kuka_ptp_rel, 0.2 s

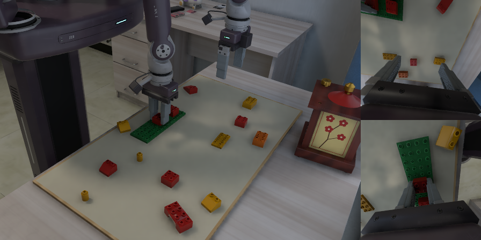R joints -48 48 35 90 0 7 -43, 294 67 37, 0 0 -100, -100 -2 0, 31. L joints 10 31 23 106 0 20 -10, 413 251 169, 0 0 -100, 0 100 0, 94. Torso joints 751. Base. Camera 791 -567 583, -46 69 -57, 81 58 5

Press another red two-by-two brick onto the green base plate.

R: PTP_REL {A1 0.17, A2 0.33, A3 -0.31, A4 -0.55, A5 0.16, A6 0.54, A7 -0.33}
R: GRIP(0.4)
L: PTP_REL {A1 -0.02, A2 0.06, A3 -0.02, A4 -0.08, A5 -0.02, A6 0.05, A7 0.04}
